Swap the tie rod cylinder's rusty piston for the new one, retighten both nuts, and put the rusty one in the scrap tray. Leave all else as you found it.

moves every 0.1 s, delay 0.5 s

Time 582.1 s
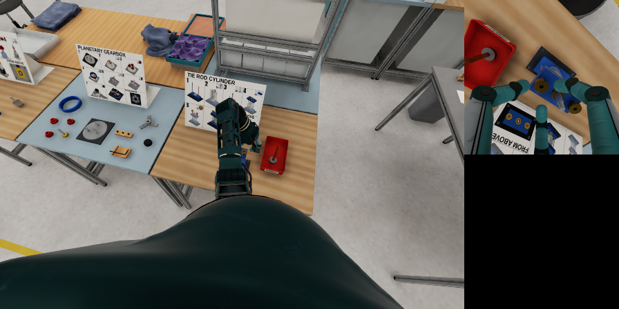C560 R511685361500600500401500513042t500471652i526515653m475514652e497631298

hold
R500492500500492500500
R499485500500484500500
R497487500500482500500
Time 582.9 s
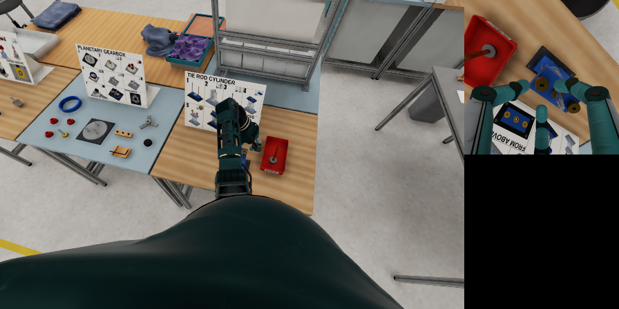C560 R511683361500600500400500501042t500471652i526515653m475514652e497632296

R489499503500484500500
R487500503501483500500
R487500503501483500500
R487500504500484500500
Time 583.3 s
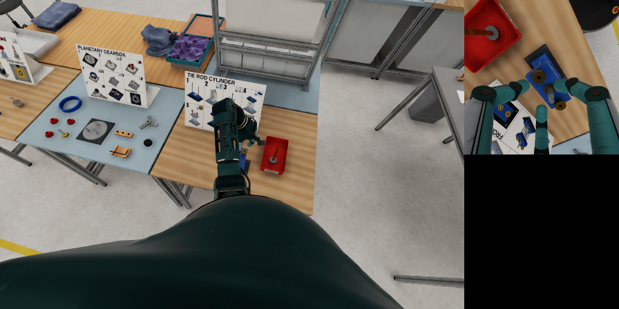C560 R509680362500600500403500477042t500471652i526515653m475514652e497633294

R488500504500484500500
R488500503500483500500
R488500503500483501500
R488500503500484501500
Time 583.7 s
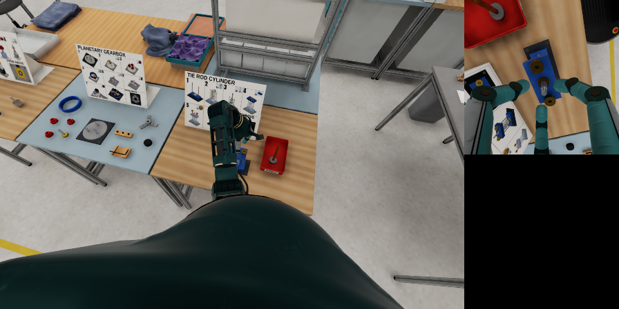C560 R503679364500600500413500450042t500471652i526515653m475514652e495636291

R488501503501484500500
R486506504501483500500
R485512504500482500500
R490517502500482500500
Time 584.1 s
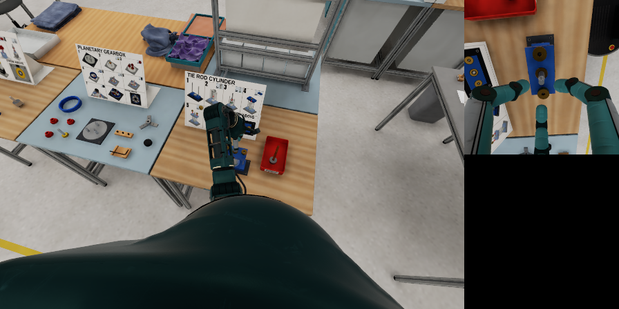C560 R498679365501600500426500432042t500471652i526515653m475514652e494636289

R496519501500482501500
R500519500500482501500
R501518500501482500500
R501514500501487500500
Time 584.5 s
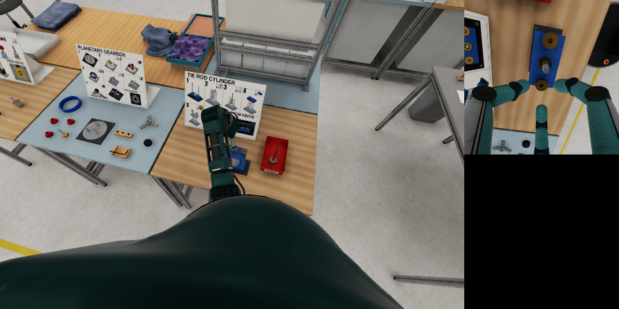C560 R492681367500600500446500416042t500471652i526515653m475514652e493637288

R501509500500492500500
R500506500500495500500
R500505500500496500500
R500503500500497501500
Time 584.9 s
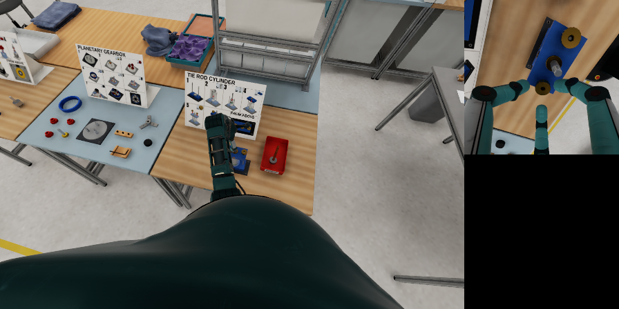C560 R491689367500600500471500404042t500471652i526515653m475514652e494638286

hold
hold
hold
hold
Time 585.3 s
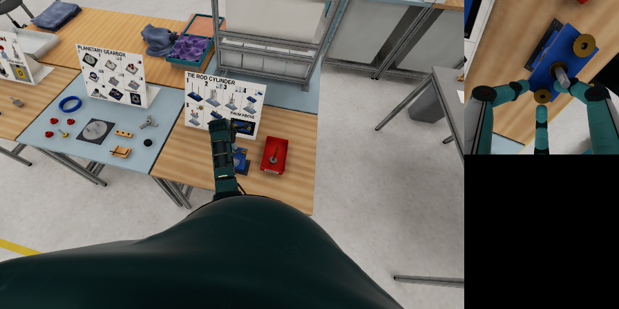C560 R491693367501600500483500401042t500471652i525515653m475514652e496639284

Rt500505500i495497500m504498500
Rt500511500i490494500m509495500
Rt500512500i489494500m509495501
Rt500508500i491495500m510494500
Rt500505500i499500500m504498500
R500501500t500507497i490494495m509495495
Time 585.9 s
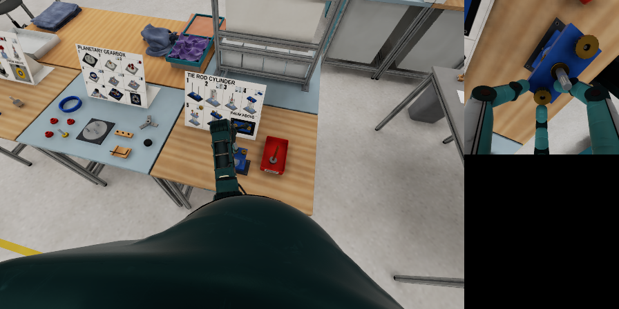C560 R491694367500600500485500401041t500471652i525515653m475514652e496639284

Rt500520489i474485482m524486483
Rt500525485i467481476m530482477
Rt500519489i474485483m524486484
hold
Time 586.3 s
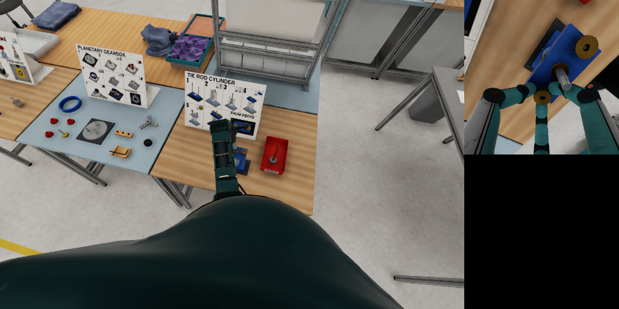C560 R491693367500600500485500401022t500482653i517510654m483510654e496639284

hold
Rt500519489i474485482m525486483
R500500500500501500500t500520488i473484481m526485482
R500500500500508500500
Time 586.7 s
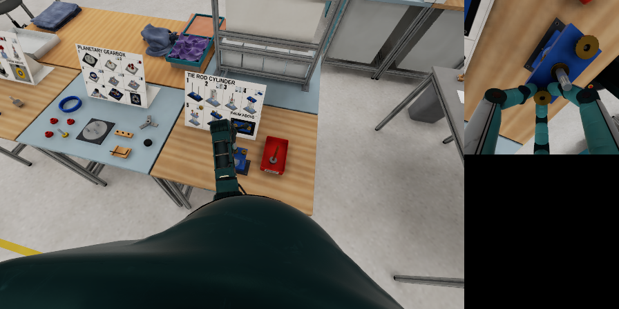C560 R491694367500600500485500401019t500484652i516509652m484509652e496639284

R500499500500514500500t500521488i472484481
R500499500500510499500t500523487i470482478m529483479
Rt500527483i466480473m533481474
R500499500501501500500t500529481i463478469m536479470
Rt500531479i462478466m537479467
Ri462478467m537479468
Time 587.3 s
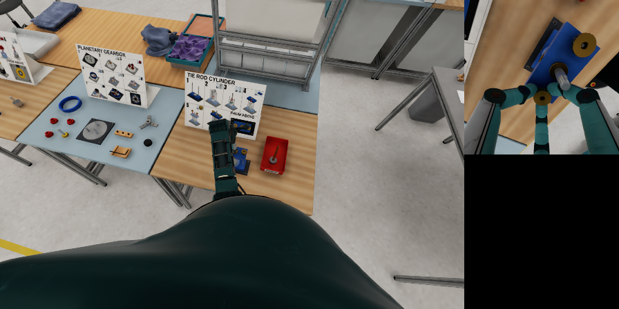C560 R491694367500600500474500403019t500484652i516509652m484509652e495639284

hold
R500499500500502500500i461478466m538479467
R500499500500506500500
R500499500500513500500
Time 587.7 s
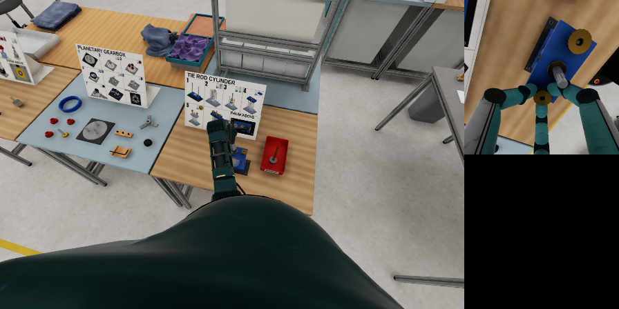C560 R491694367500600500472500404019t500484651i516509652m484509652e495639284

R500499500500514500500
hold
R500499498500503500500
hold
Rt500528481i459477465m538479466
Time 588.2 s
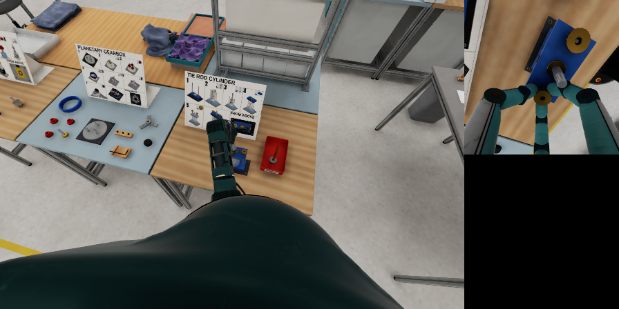C560 R491694367500600500465500406018t500485651i516509652m484509652e494639285

Rt500515492i476486486m522488486
Rt500501500i499500500m501500500
Rt500499500i501500500m499500500
Rt500499500i501500500m499501500
Rt500499499i501500499m499500499
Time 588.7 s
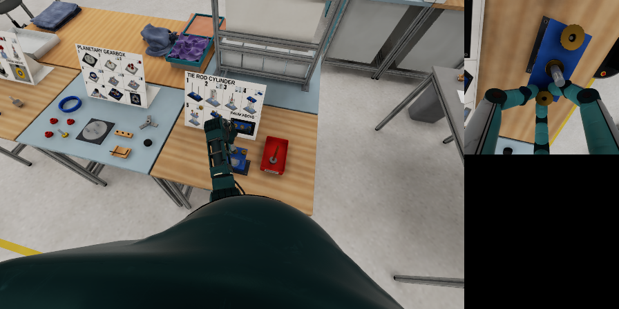C560 R491694367500600500459500409018t500486651i517510652m484509652e494638285

Rt500499499i501501499m499501499
Rt500490500i507504500m493504500
Rt500486500i508505500m491505500
Rt500488501i506503500m493504501
Rt500495501
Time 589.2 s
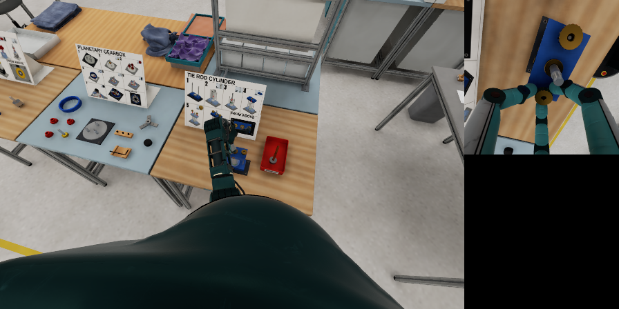C560 R491694367500600500458500409024t500483652i519511653m482510652e494638286

hold
hold
R500499500500503500500
R500496500500508500500
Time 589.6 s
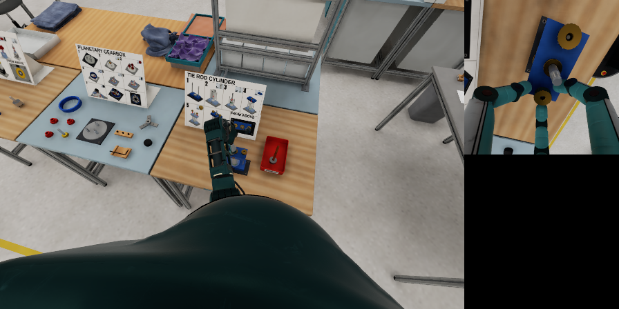C560 R491694367500600500458500409043t500470652i526515652m475515652e494638286

R500494500500513500500
R500493500500516500500
R500493500500518500500
R500494500500518500500
R499495500499518500500
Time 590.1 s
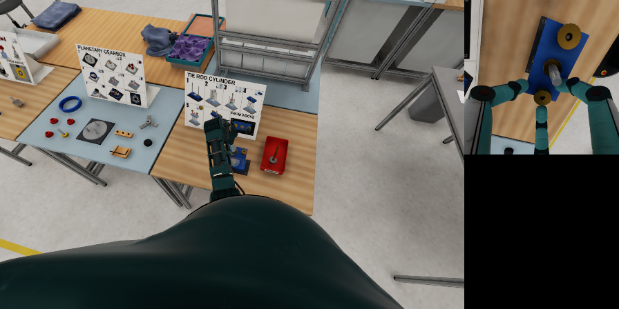C560 R491693367500600500455500411045t500469652i526515652m474515653e493638286

R499494500499518500500
R500494500500519500500
R500494500500519499500
R500494500500518499500
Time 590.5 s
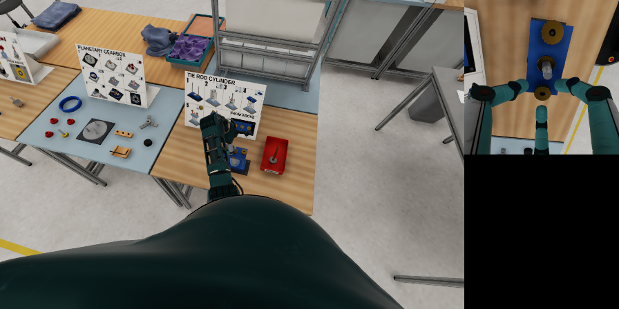C560 R491691367500600501437500422045t500470652i526515652m474515653e492637288

R500494500500518500500
R500496500499514500500
hold
R500499500500501500500
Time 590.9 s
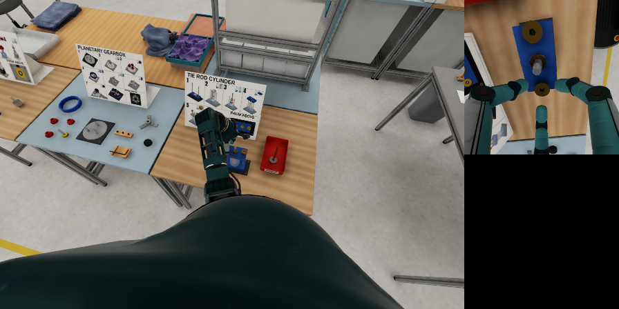C560 R491688367500600501416500446045t500470652i526515652m474515653e490633293

hold
hold
R500491499500497500500t500494500i505503500m495503500
R500482500500494500500t500489500i510506500m490506500
